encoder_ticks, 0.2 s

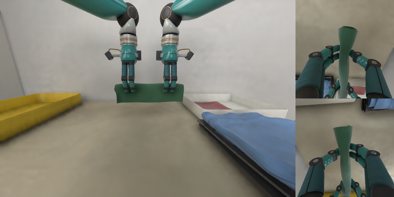R joints 128 44 -98 74 111 -79 -127, 590 -76 121, 0 0 -100, -100 0 0, 16, tips 0 -16 145, 12 16 147, -12 16 147. L joints 127 43 -96 74 110 -80 -126, 589 66 121, 0 0 -100, 100 0 0, 17, tips 0 17 145, 12 -17 146, -12 -17 146. Torso joints 388. Base. Head 0 14. Camera 189 0 183, 97 0 -25, 0 -100 0
3506,2552,937,2893,3311,1146,605,16,0,-16,145,12,16,147,-12,16,147,3498,2539,956,2887,3299,1137,614,17,0,17,145,12,-17,146,-12,-17,146,388,0,0,2048,2049,2211

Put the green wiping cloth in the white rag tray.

3506,2552,937,2893,3311,1146,604,15,0,-16,145,12,16,147,-12,16,146,3499,2539,956,2887,3299,1136,614,16,0,17,145,12,-17,146,-12,-17,146,388,0,-33,2048,2049,2211
